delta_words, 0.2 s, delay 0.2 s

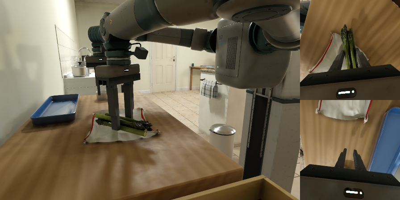R -224 164 826, 0 100 0, -95 0 -30, 28. L -83 188 489, 1 100 0, -54 0 -84, 48. Base. Camera 235, 0 24 97, 100 2 0

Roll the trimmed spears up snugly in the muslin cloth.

R right 0 L right 14 down 1 near 45 ccw 17 close 2
